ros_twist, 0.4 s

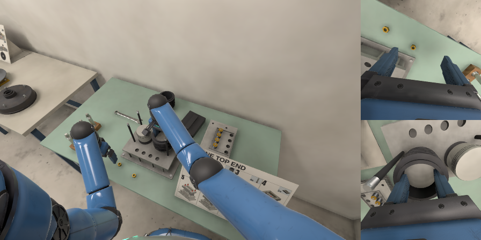R 540 174 178, 0 0 -100, 26 97 0, 54. L 393 421 141, 0 0 -100, 0 100 0, 94. Base. Camera 105 13 881, 61 10 -79, 17 -99 0

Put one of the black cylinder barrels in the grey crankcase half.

right_twist: {linear: {x: 0.000, y: 0.000, z: 0.001}, angular: {x: 0.00, y: 0.00, z: 0.00}}
right_gripper: {position: 0.036}
left_twist: {linear: {x: 0.000, y: 0.000, z: 0.000}, angular: {x: 0.00, y: 0.00, z: 0.00}}
left_gripper: {position: 0.094}
cmd_vel: {linear: {x: 0.000, y: 0.000}, angular: {z: 0.000}}
